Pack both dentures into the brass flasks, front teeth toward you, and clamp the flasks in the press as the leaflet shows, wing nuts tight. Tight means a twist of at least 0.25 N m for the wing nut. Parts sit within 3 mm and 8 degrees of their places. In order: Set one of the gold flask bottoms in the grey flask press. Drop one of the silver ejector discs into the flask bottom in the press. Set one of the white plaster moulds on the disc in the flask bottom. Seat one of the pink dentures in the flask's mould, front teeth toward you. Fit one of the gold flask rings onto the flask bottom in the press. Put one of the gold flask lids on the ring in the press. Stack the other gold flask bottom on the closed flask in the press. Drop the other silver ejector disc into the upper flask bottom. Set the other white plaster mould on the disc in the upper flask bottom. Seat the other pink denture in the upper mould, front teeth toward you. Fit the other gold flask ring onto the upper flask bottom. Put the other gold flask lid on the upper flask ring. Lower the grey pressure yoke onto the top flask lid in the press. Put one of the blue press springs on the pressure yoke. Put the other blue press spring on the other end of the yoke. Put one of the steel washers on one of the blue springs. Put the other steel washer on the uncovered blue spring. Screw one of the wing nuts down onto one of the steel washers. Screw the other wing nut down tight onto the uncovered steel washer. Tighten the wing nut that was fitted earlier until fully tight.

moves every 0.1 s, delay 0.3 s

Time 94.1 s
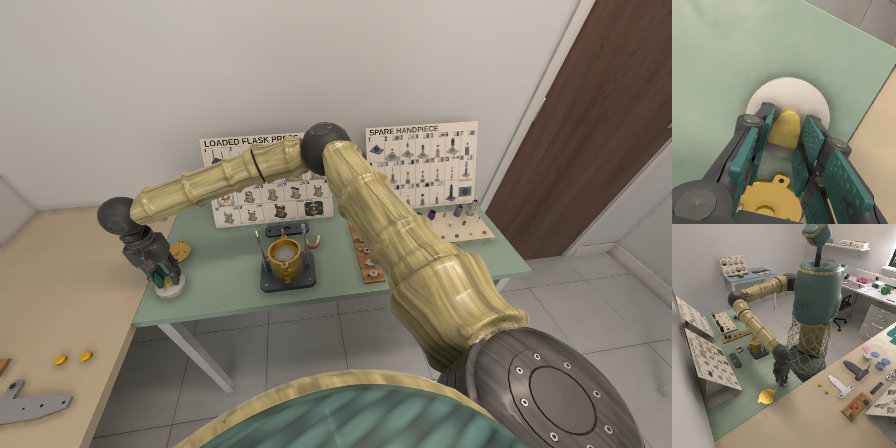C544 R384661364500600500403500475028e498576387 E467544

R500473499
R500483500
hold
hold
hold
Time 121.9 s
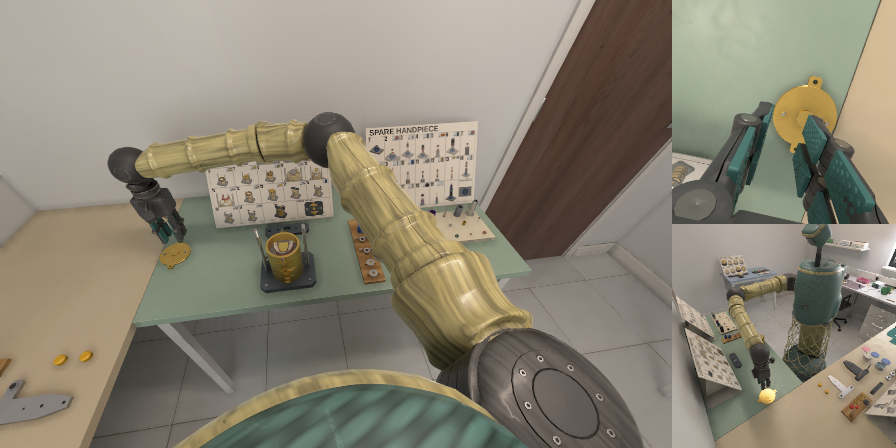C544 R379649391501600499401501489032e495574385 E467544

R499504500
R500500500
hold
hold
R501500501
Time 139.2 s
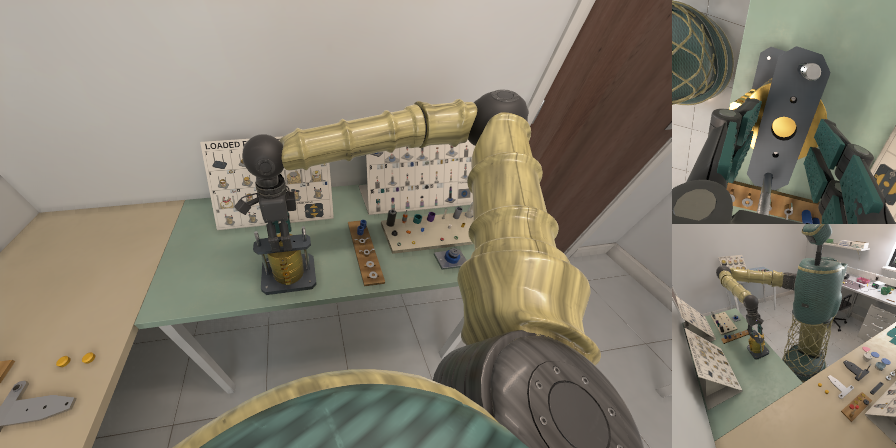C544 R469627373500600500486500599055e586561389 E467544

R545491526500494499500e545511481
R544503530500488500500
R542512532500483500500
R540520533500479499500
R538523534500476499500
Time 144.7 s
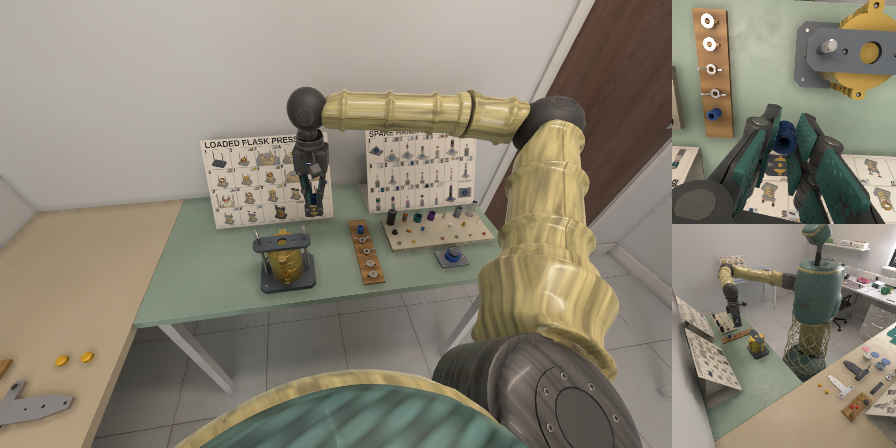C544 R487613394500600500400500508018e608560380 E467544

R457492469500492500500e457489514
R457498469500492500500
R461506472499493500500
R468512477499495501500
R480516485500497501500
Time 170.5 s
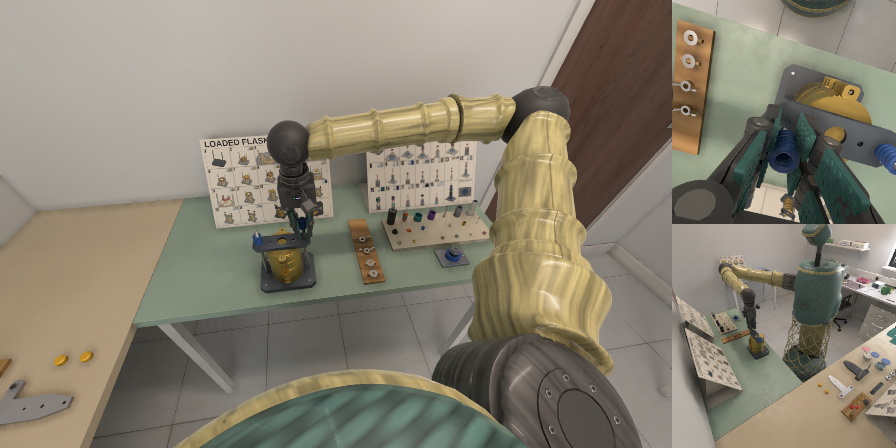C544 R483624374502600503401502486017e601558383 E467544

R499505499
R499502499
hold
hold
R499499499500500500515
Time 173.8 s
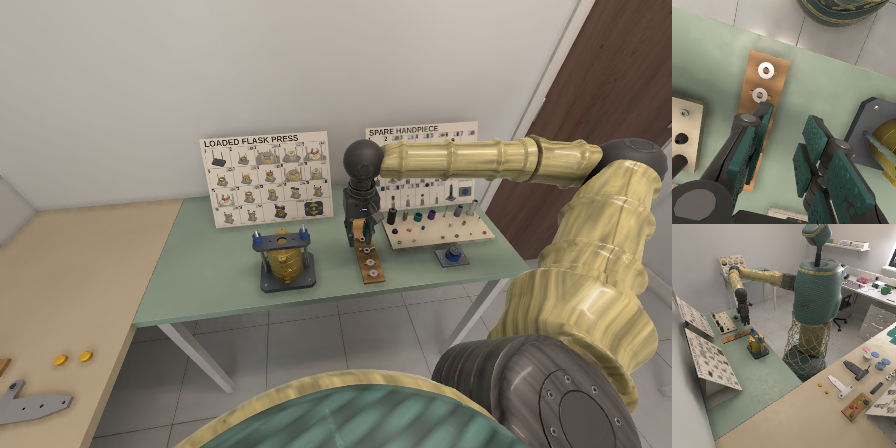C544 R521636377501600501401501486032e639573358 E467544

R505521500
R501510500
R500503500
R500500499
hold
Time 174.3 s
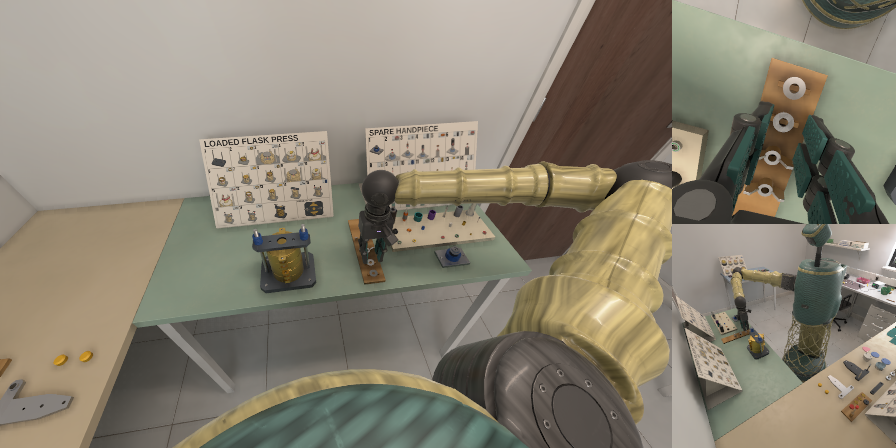C544 R530654378500600500401500486032e645579351 E467544

R499501500
R498506500
R499512500
R500514500
R500511500
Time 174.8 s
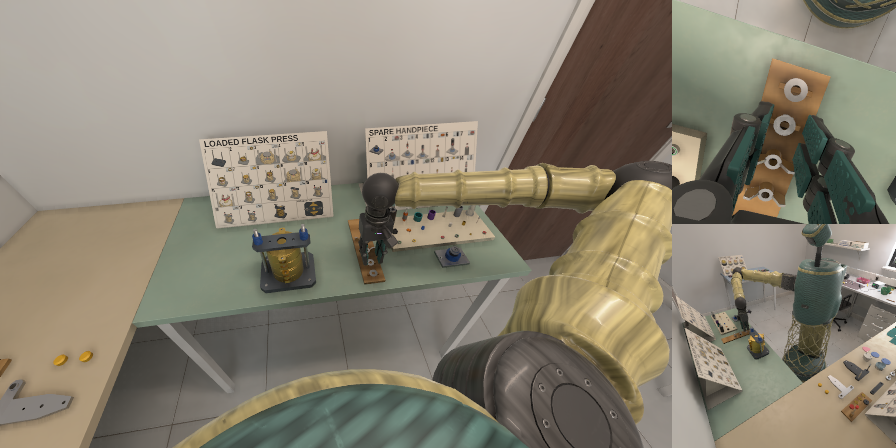C544 R530655378500600500401500486032e646579351 E467544

R499506499
hold
hold
R500500500500500500468
hold
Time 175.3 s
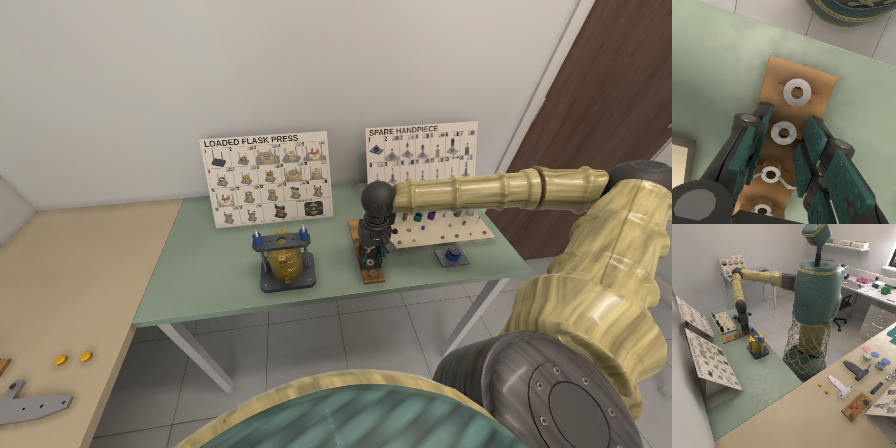C544 R530661378500600500401500486032e644579352 E467544

R500500499
hold
R500498499
R500490500
R500480500
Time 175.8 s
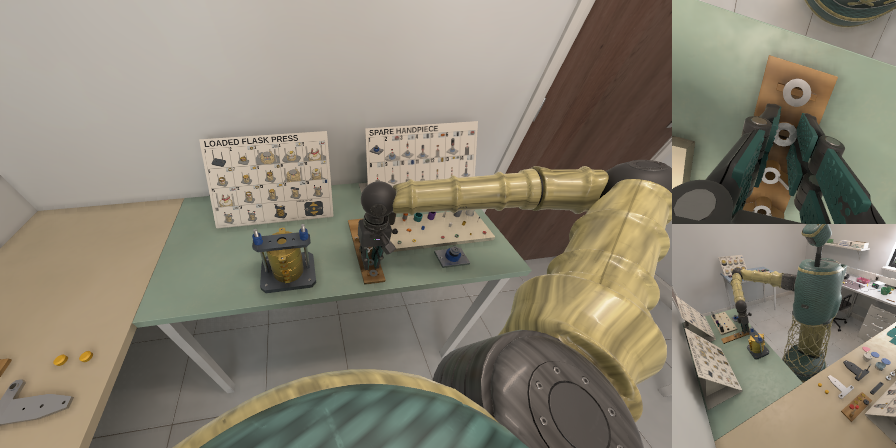C544 R530662378500600500401500486019e645579352 E467544

R500474500
R499474500
R499484499
R499494500
hold
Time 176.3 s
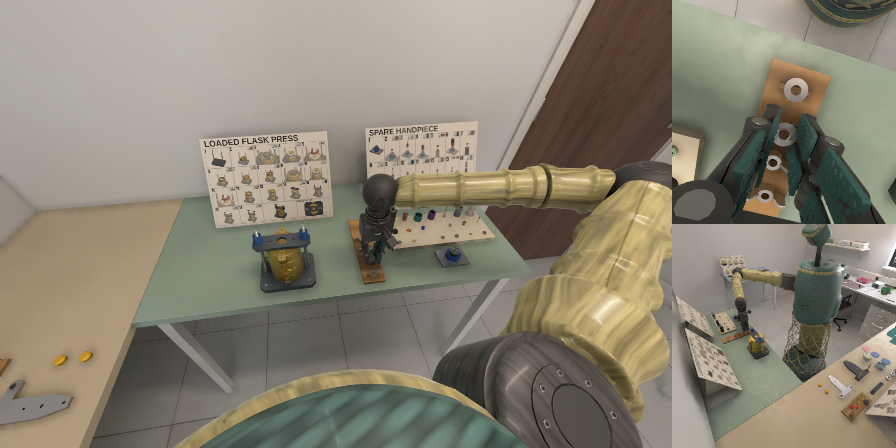C544 R531654378500600500401500486019e646579351 E467544

hold
R493493499
R486484498
R476474497e483491519
R469467496e475489525
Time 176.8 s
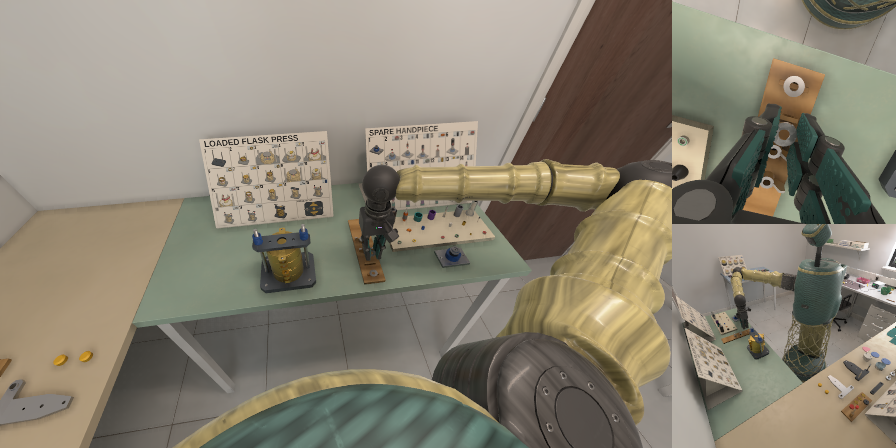C544 R530650378500600500401500486019e645578351 E467544

R465464496
R463464496
R462465496
R461465496
R459467495
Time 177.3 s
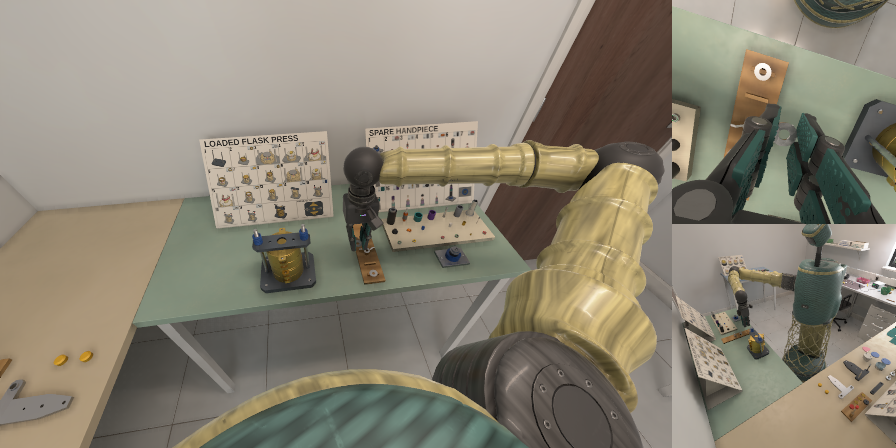C544 R517636377500600500401500486019e636573361 E467544

R457469495
R456471495500500500500
R455474495
R453478494e452481520
R451483494
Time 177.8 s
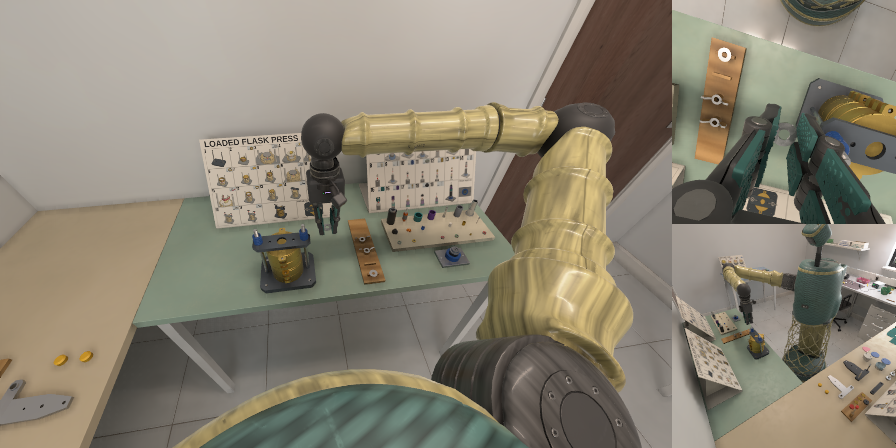C544 R494617374500600500401500486019e610557377 E467544

R450492495
R449498495
R453507494
R460514495e459501510
R475518497e474507507
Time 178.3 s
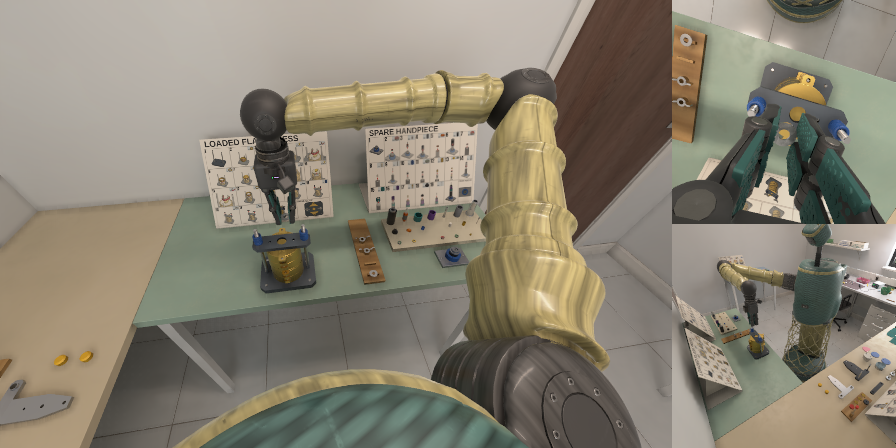C544 R471608372501600500401501486019e589549386 E467544

R488517499
R497510499
R500504499
hold
hold
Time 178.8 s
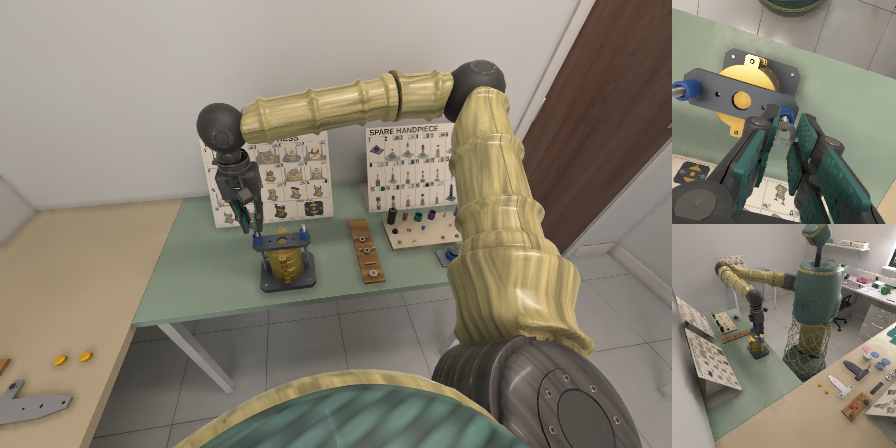C544 R453614370501600500401501486019e570548390 E467544

hold
R500503500
R500506500499500500500
R500509500
R500511500
R499514500
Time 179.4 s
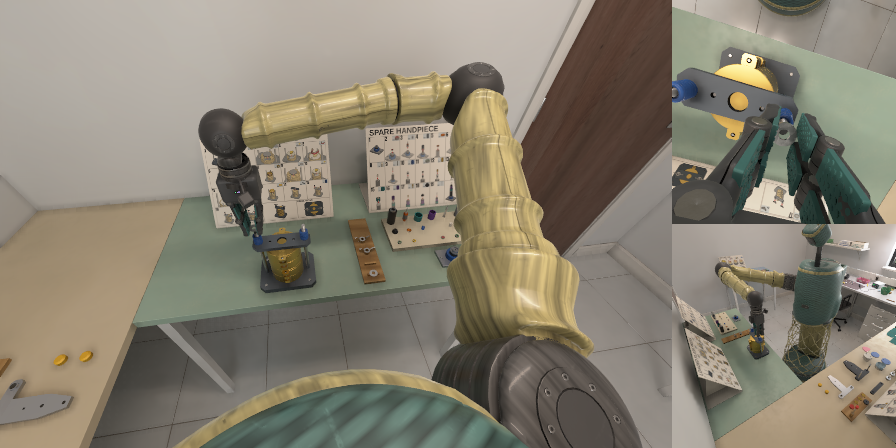C544 R453616370500600500401500486019e570550391 E467544

R499512500
R499506500
R499502499
hold
hold
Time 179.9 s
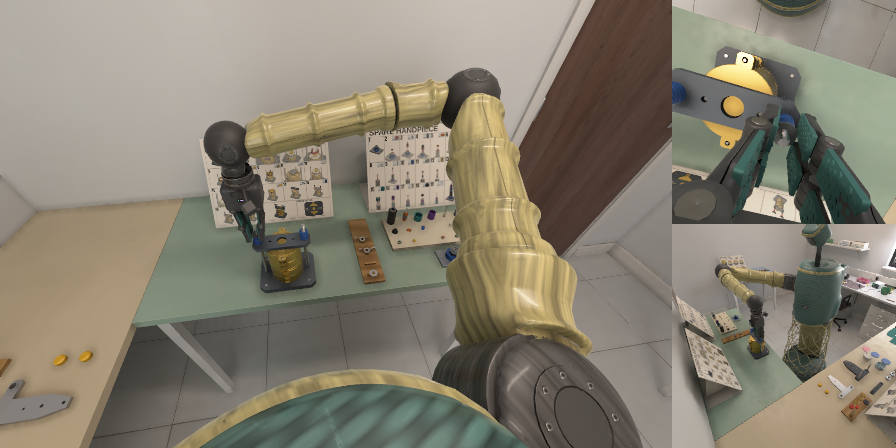C544 R453622370500600499401500486019e570552391 E467544

R499501499500500500514
R499501499500500500509
hold
R500501500
hold
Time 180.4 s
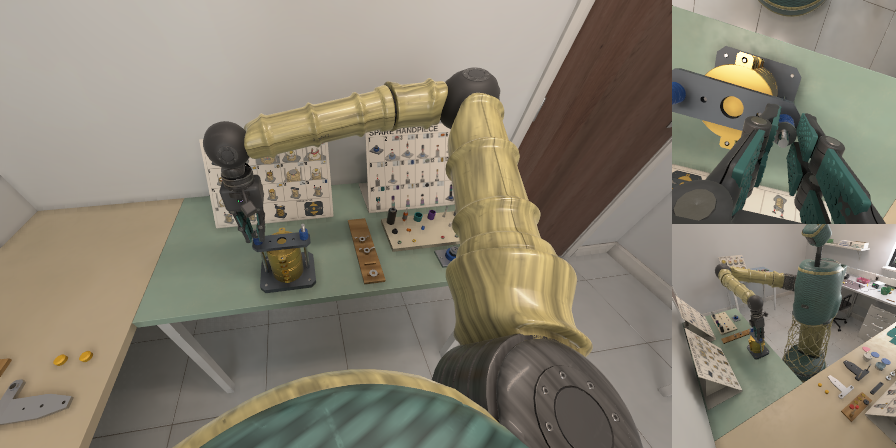C544 R453622370501600500401500486031e569552391 E467544

hold
hold
R500489500
R501478500500500500504
R505470499
R512469499e514491495
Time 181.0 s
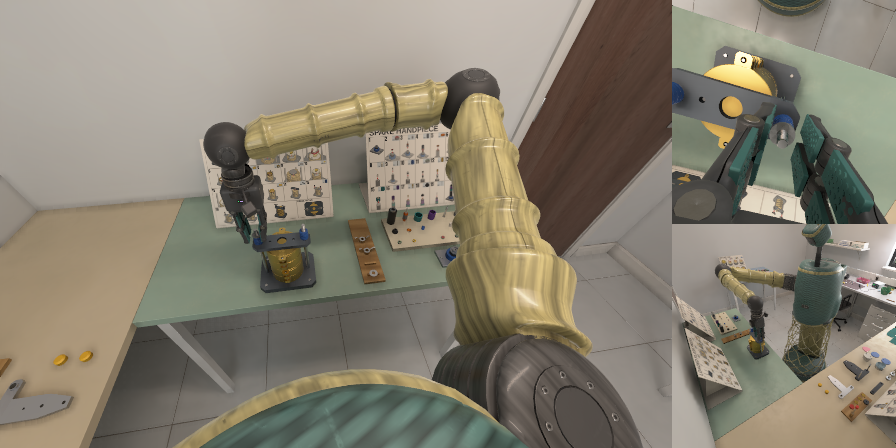C544 R453622370500600499401500486028e570552391 E467544

R528474499e529495492
R542482500e544501489
R551492499e552507486
R554502498e554513484
R552512498e554519483
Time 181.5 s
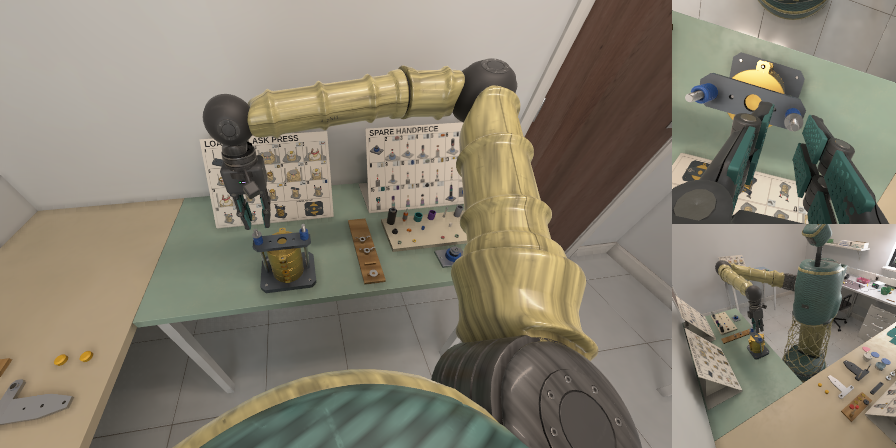C544 R459609370500600500401500486032e578547389 E467544

R551519499
R550524499500500499500
R549527499
R546530498
R544531498
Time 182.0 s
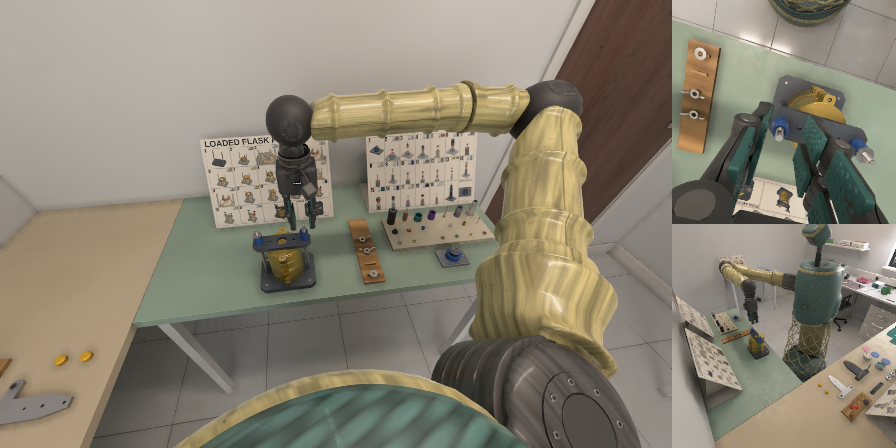C544 R487611369500600500401500486032e606555380 E467544

R542533498
R541535498
R539537499
R536538499
R532540498
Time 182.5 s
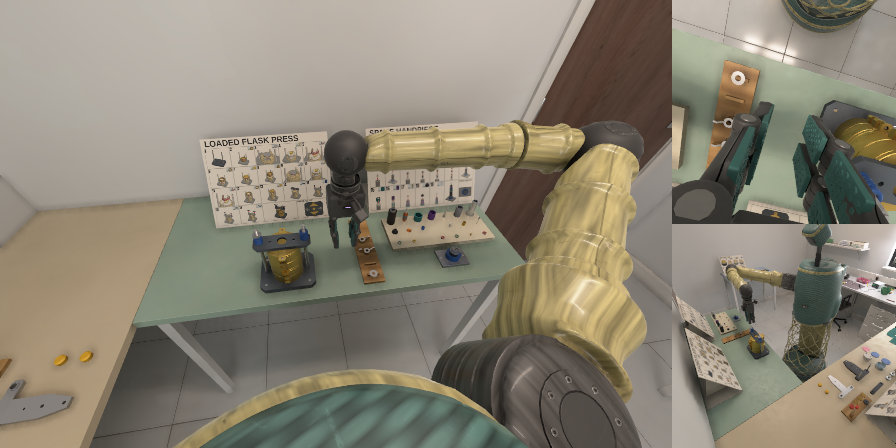C544 R511628369500600500401500486032e631568365 E467544

R526540498
R516533499
R507523500
R502512500501500500500
hold
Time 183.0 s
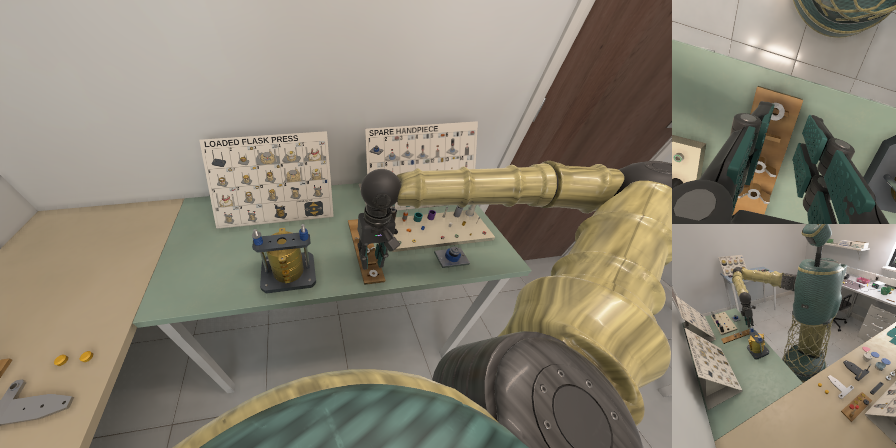C544 R530649368500600499401500486032e647579349 E467544

hold
hold
R499507500
R498513500
R499514500
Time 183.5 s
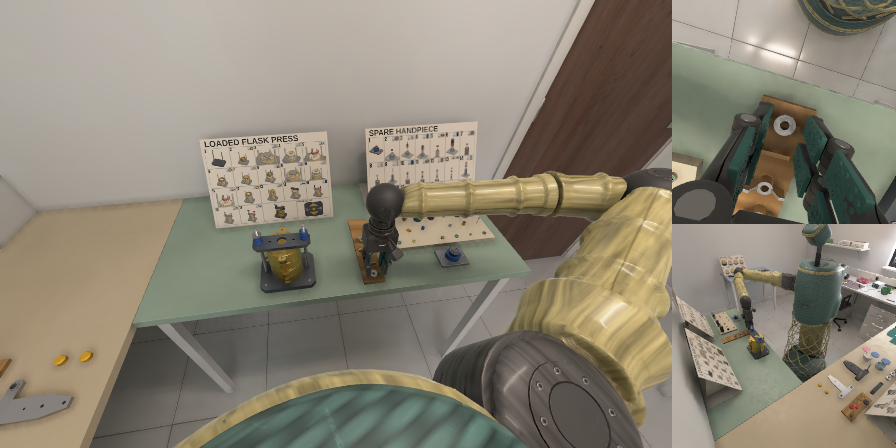C544 R532655368500600500401500486032e648580348 E467544

R499511500
R500507499
hold
hold
R499499500500500500468
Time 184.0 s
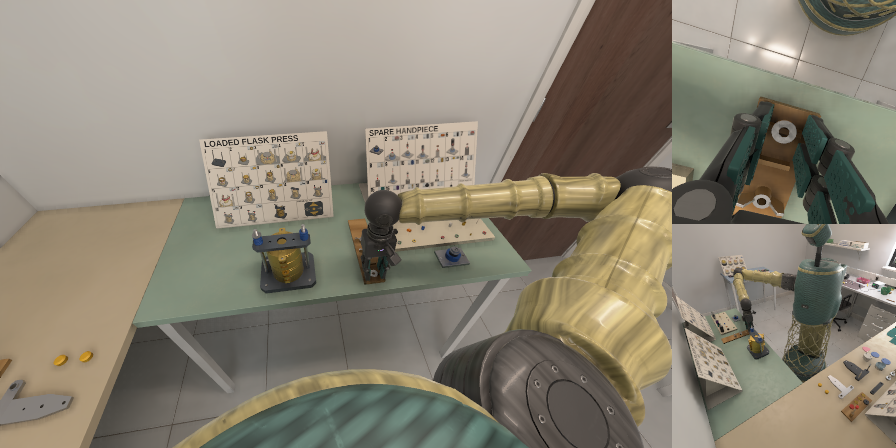C544 R532661368500600500401500486032e647580349 E467544

hold
hold
R500500499
R500498499
R500490500
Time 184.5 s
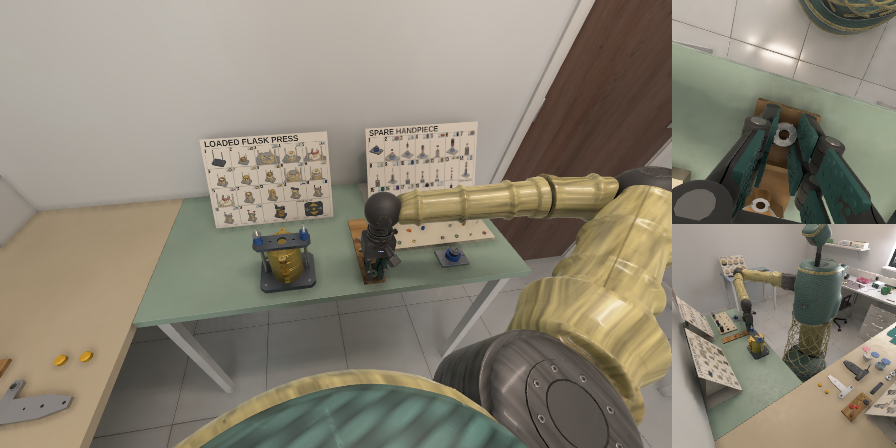C544 R532662368500600500401500486019e647581349 E467544

R500481500
R500474499
R500474499
R500483500
hold
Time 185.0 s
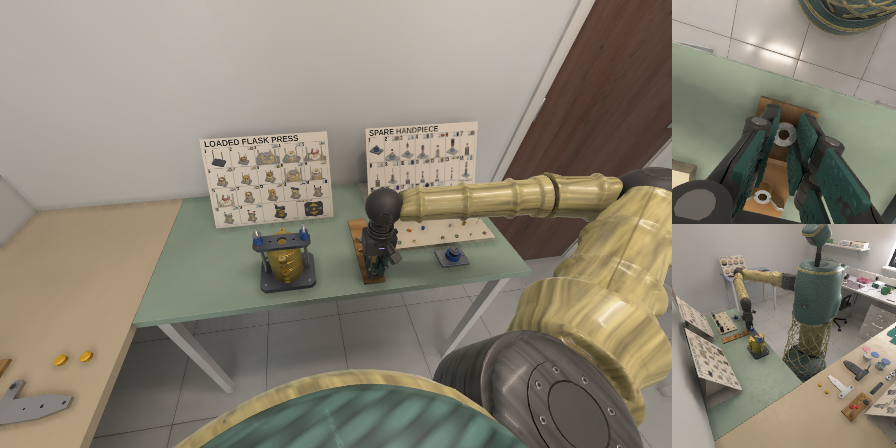C544 R532656368500600500401500486019e649580347 E467544

hold
hold
R493493501
R487484501
R479474502
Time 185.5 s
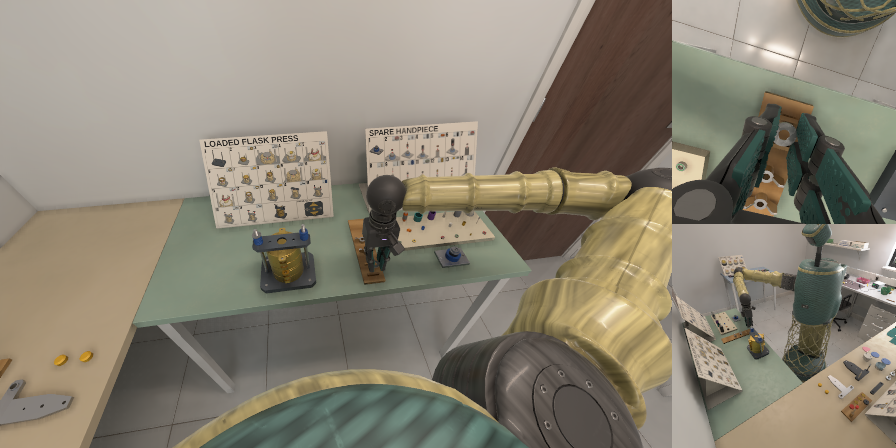C544 R532650368500600500401500486019e649580347 E467544

R473467503
R470463504e474485527
R468462503e472485527
R468462503
R467462504
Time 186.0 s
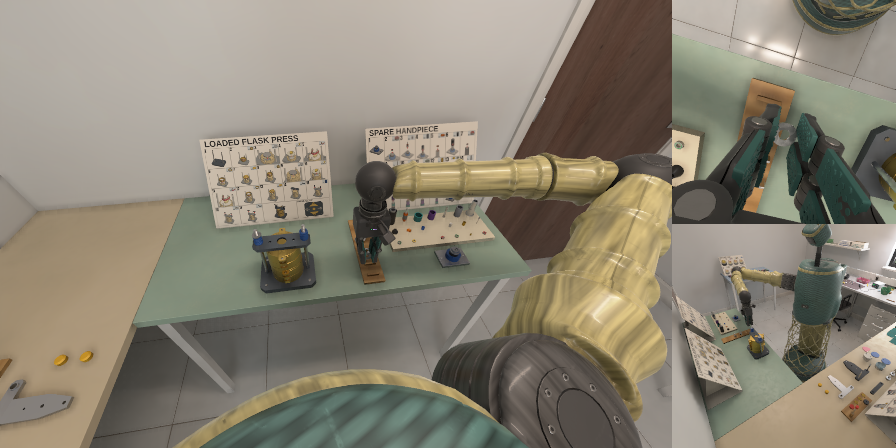C544 R524640369500600500401500486019e642575355 E467544

R464465504
R461467504
R458472505
R457479505
R460491504
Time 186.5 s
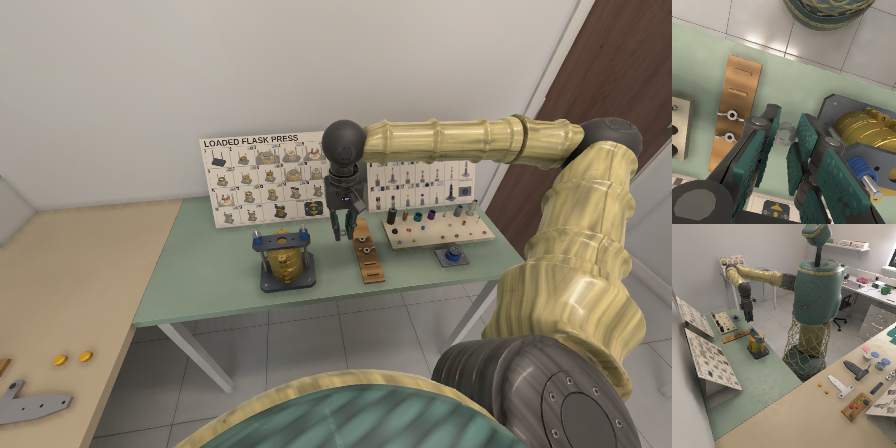C544 R506620371500600500401500486019e626564369 E467544

R466502503e466495517
R478510502e479501511
R489514501e489504506
R497510500e497504502
Re500502500
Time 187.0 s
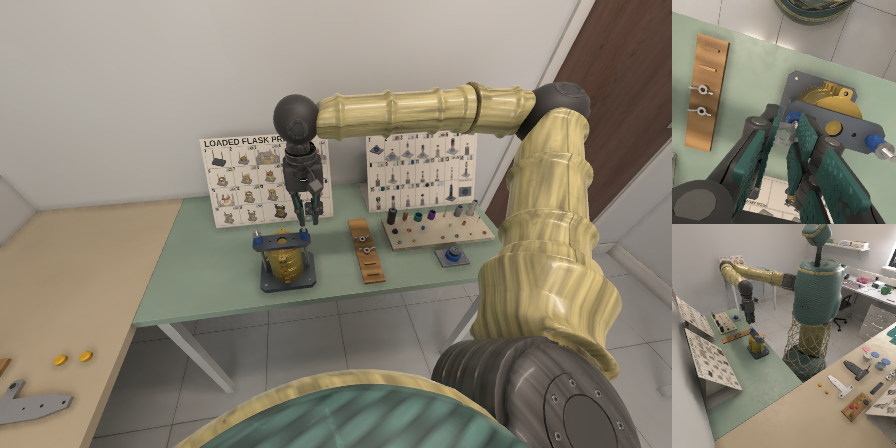C544 R484612374501600500401501486019e602555381 E467544

hold
hold
R500502499
R501505499
R501509499501501500500
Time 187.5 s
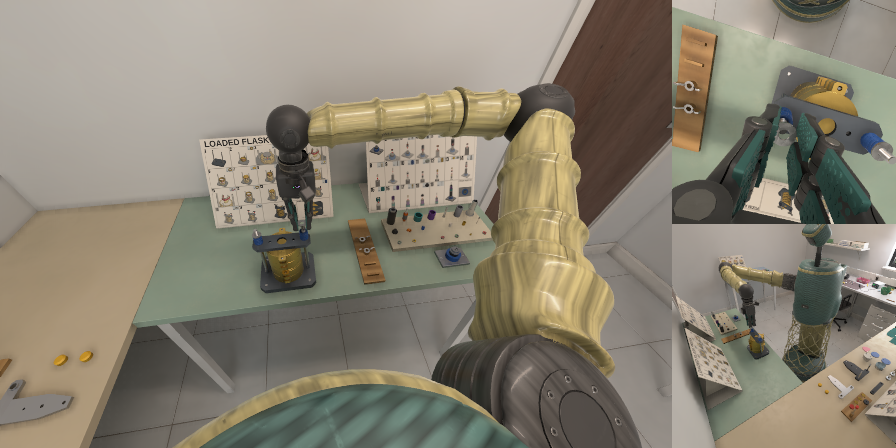C544 R482616374500600500401500486019e602556382 E467544

R500511499
R500512499500500500500
R500510500
R500506500
R499502499
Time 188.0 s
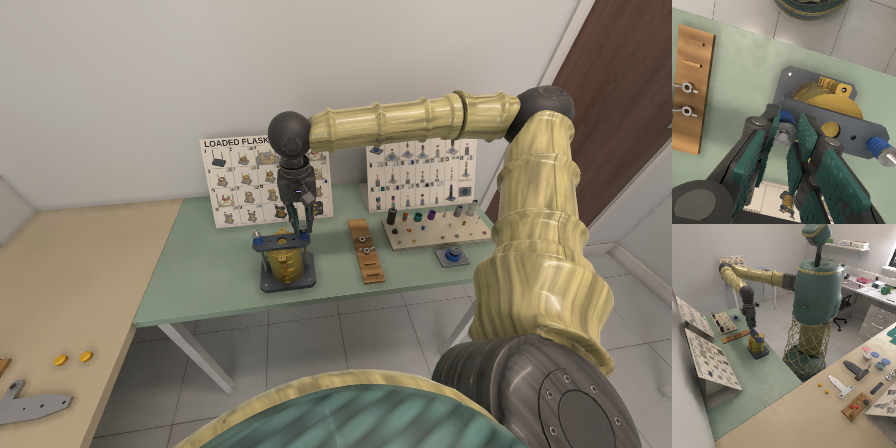C544 R483620374500600501401500487019e602557382 E467544

hold
hold
R500500499500500500515
R500500499500500500509
R499501500
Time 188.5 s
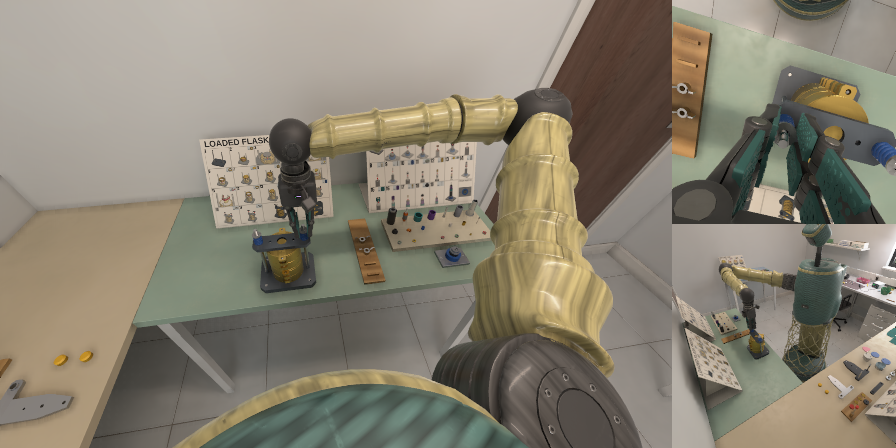C544 R483622374500600501401500487019e602558382 E467544

R499500500
hold
hold
R500490500
R500479500
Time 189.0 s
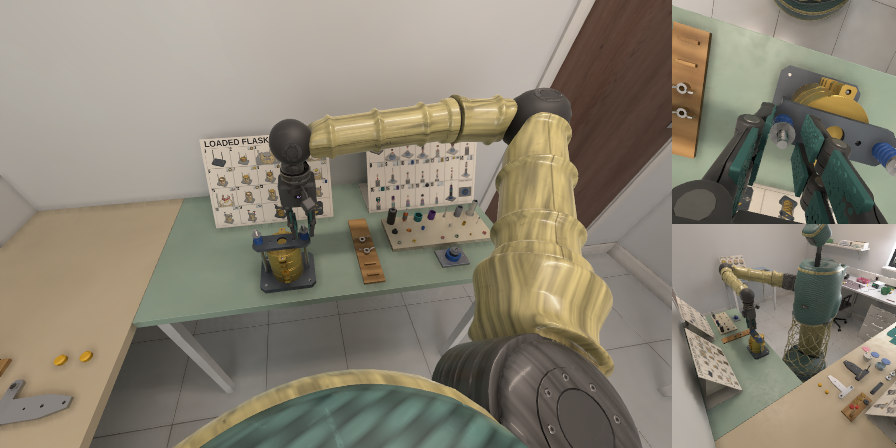C544 R483622374500600501401500487028e602558382 E467544

R503472502500500500505
R507472506
R517480514
R527492522500499500497
R535506526e534519485
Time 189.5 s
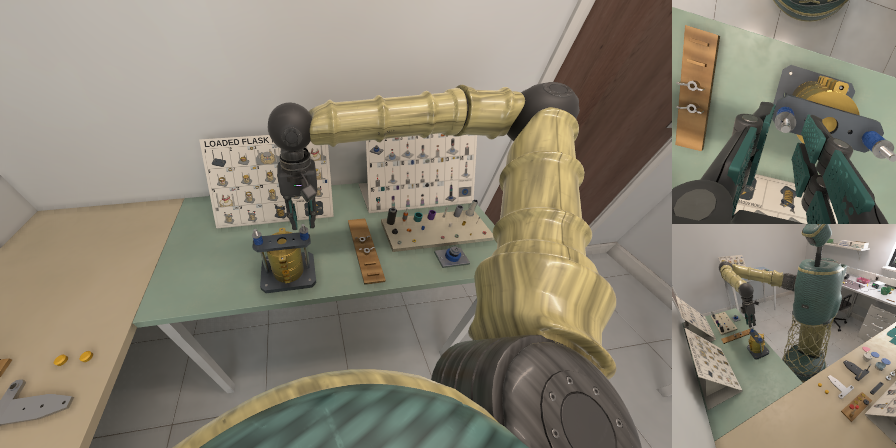C544 R484612375500600501401500487033e604554381 E467544

R538517526e535522483
R538527525
R536531522
R535535519
R533537518500499500500
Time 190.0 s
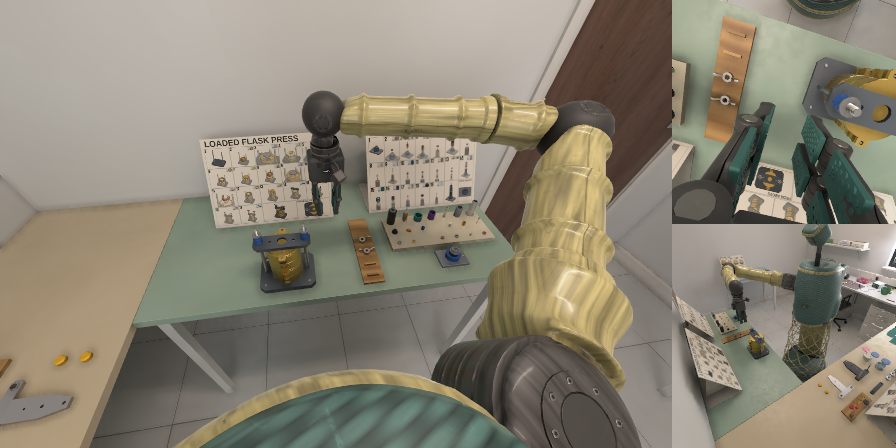C544 R500615387500600500401500486030e617561374 E467544

R531539517
R529540516
R525541514
R520540511
R512532507
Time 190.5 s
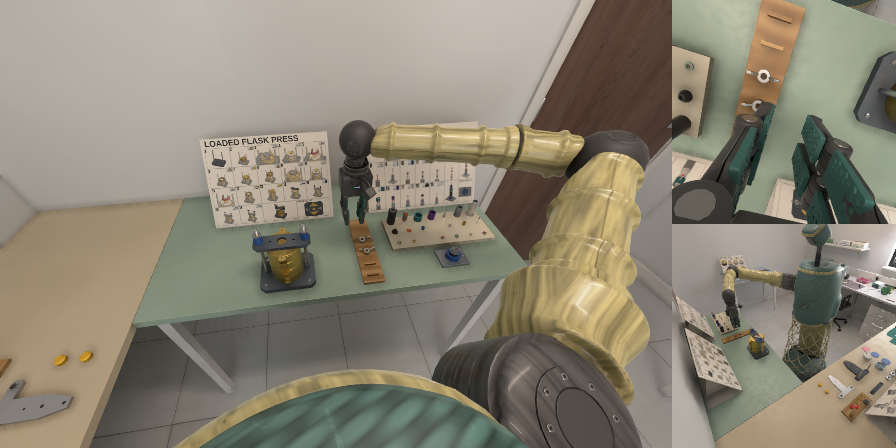C544 R518635397500600500401500485030e632570364 E467544

R506523503
R501511500
R499503499500499500500
hold
hold
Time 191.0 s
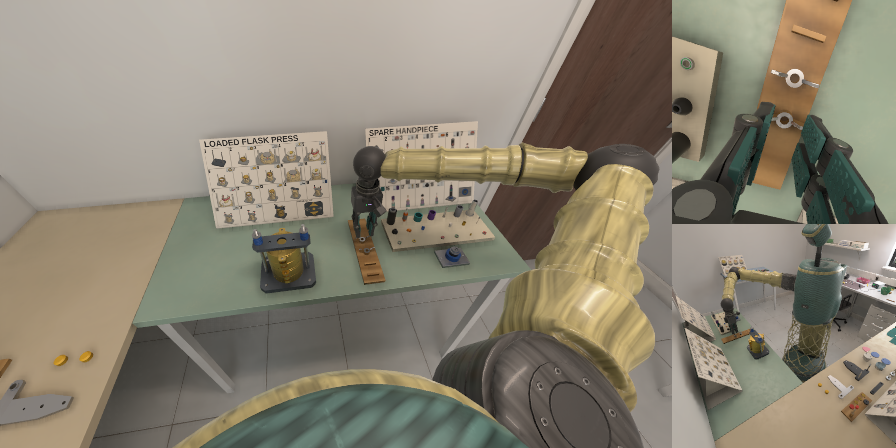C544 R526652402500600500401500485030e637575360 E467544

R499511500
R499522500
R499525500
R499520500
R500511499e500506501
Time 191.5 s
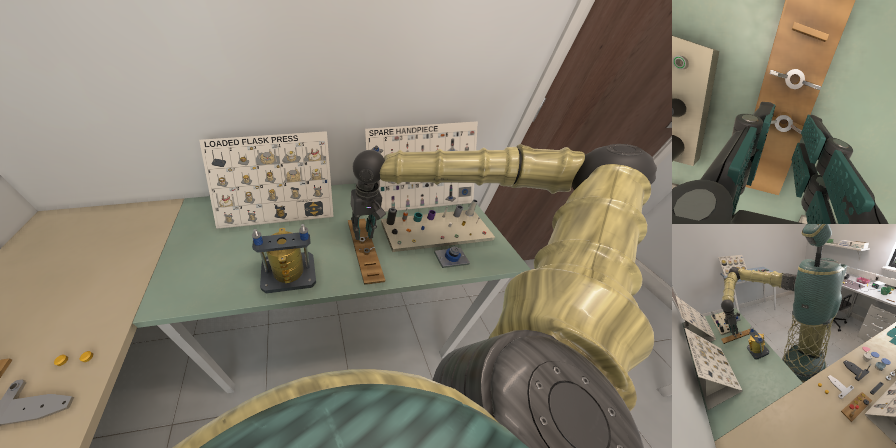C544 R526657402500600500401500484030e636576361 E467544

R500503499
R500500499
hold
R499500499500500500470
hold
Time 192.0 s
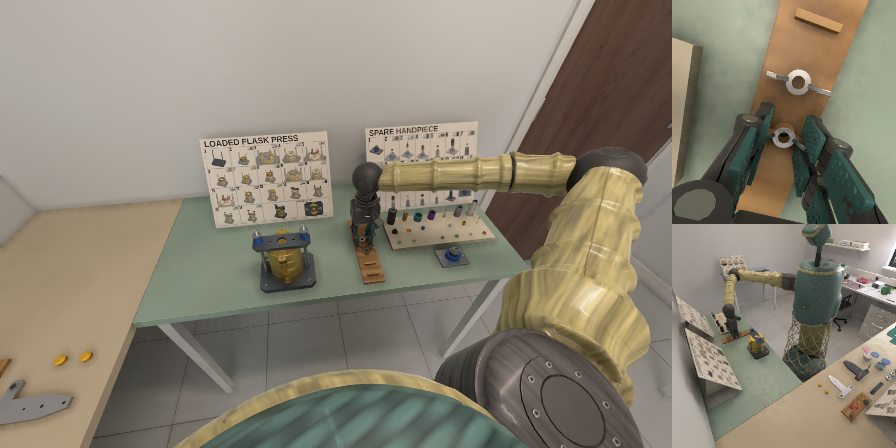C544 R526663402500600500401500484030e635578362 E467544

hold
R501499500
R501494500
R500485499
R499476499
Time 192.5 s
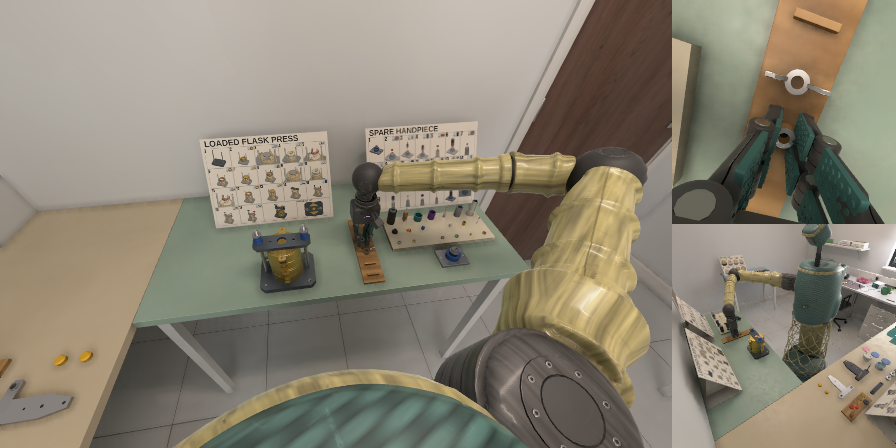C544 R526663402500600500401500484015e635578362 E467544

R499472500
R499477500
hold
R500498500
hold
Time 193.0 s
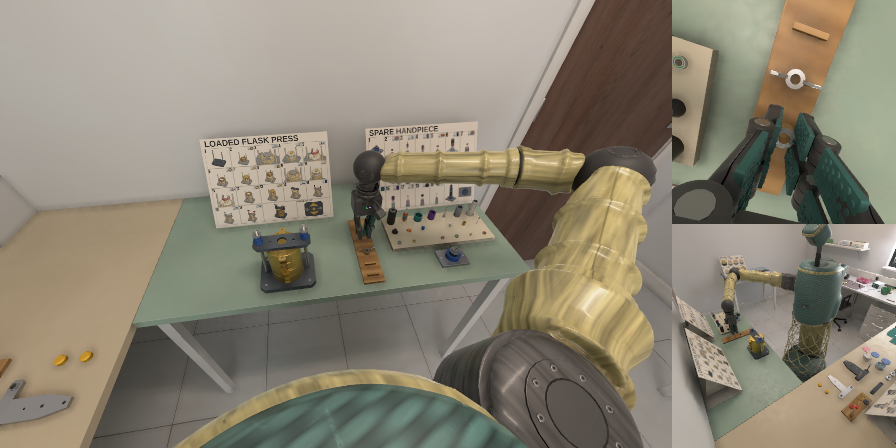C544 R526653402500600500401500484015e637576360 E467544

hold
R493492497
R485485493
R476475490
R469469487
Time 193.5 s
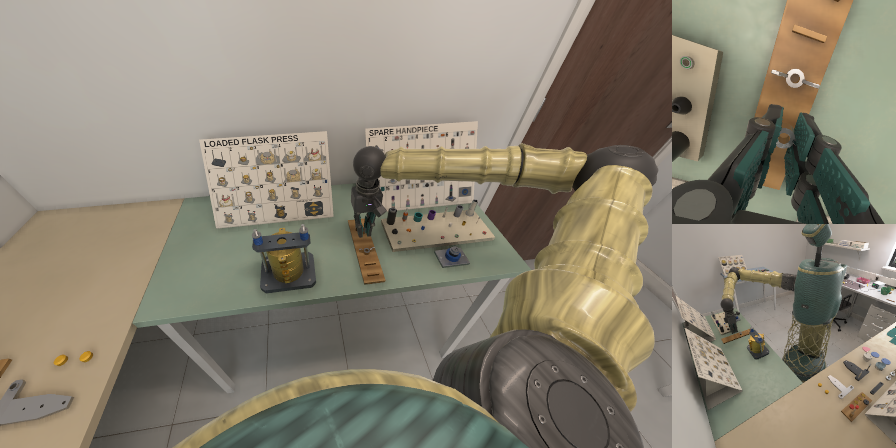C544 R526651402500600500401500484015e637576360 E467544

R465465485
R464465484
R463465484500501500500
R462465484e468484520
R462467484500502500500
